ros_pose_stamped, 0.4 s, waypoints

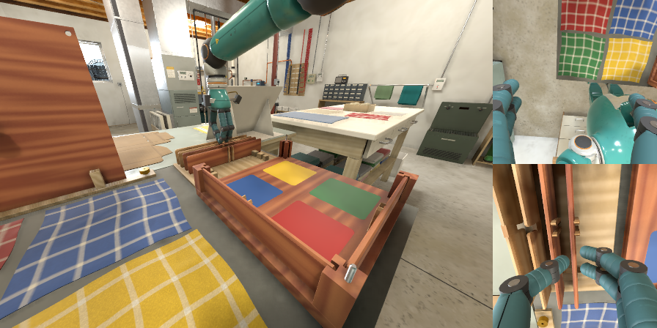R 628 -353 108, -1 0 -100, -100 3 1, 12, tips 0 -15 145, 12 14 147, -12 14 146. L 333 286 526, 0 0 -100, 0 -100 0, 126, tips 0 75 145, 12 -74 147, -12 -74 147. Base. Head -42 25. Camera 176 -61 258, 67 -61 -42, -67 -74 0
right_pose: {position: {x: 0.6283, y: -0.3533, z: 0.1076}, orientation: {x: 0.696, y: -0.718, z: -0.001, w: 0.003}}
right_gripper: {position: 0.0122}
right_thumb: {thumb_x: 0.0000, thumb_y: -0.0152, thumb_z: 0.1452}
right_index: {index_x: 0.0115, index_y: 0.0142, index_z: 0.1468}
right_middle: {middle_x: -0.0115, middle_y: 0.0139, middle_z: 0.1463}
left_pose: {position: {x: 0.3331, y: 0.2859, z: 0.5258}, orientation: {x: -1.000, y: 0.001, z: 0.001, w: 0.001}}
left_gripper: {position: 0.1261}
left_thumb: {thumb_x: 0.0000, thumb_y: 0.0751, thumb_z: 0.1454}
left_index: {index_x: 0.0115, index_y: -0.0741, index_z: 0.1465}
left_middle: {middle_x: -0.0115, middle_y: -0.0741, middle_z: 0.1465}
base: {forward: 0.0000, left: 0.0000, turn_left: 0.000}
head: {pan: -0.731, tilt: 0.435}

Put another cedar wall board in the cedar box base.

right_pose: {position: {x: 0.6311, y: -0.3537, z: 0.0695}, orientation: {x: 0.696, y: -0.718, z: 0.000, w: 0.002}}
right_gripper: {position: 0.0129}
right_thumb: {thumb_x: 0.0000, thumb_y: -0.0160, thumb_z: 0.1456}
right_index: {index_x: 0.0115, index_y: 0.0148, index_z: 0.1464}
right_middle: {middle_x: -0.0115, middle_y: 0.0143, middle_z: 0.1464}
left_pose: {position: {x: 0.3335, y: 0.2859, z: 0.5254}, orientation: {x: -1.000, y: 0.001, z: 0.001, w: 0.001}}
base: {forward: -0.0001, left: 0.0000, turn_left: 0.000}
